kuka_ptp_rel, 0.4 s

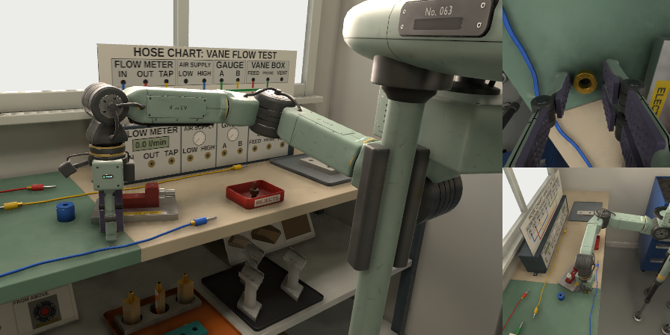R joints -23 101 -86 88 -79 94 19, 435 517 21, 1 0 -100, 100 5 1, 32. Torso joints 563. Base. Camera -348 444 392, 92 -24 -30, -24 -97 5

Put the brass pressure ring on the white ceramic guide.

GRIP(17.3)
